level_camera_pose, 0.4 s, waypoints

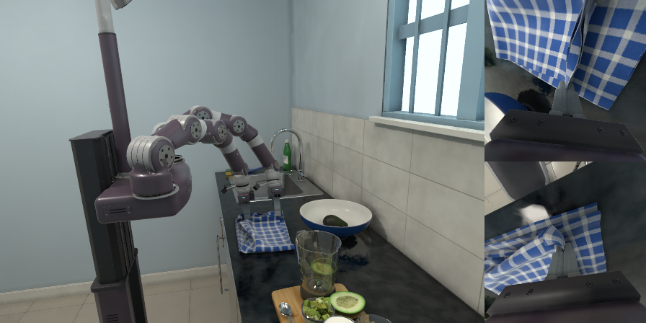R -9 564 1267, 10 100 1, 5 -2 100, 4. L 131 567 1278, 6 90 -43, -13 44 89, 4. Camera 1513, -1 24 97, 100 6 0
R498641567510600501505498600004 L533642570506590457487544589004

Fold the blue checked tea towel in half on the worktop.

R497642571512599502510497599000 L532644574506590457487544589000
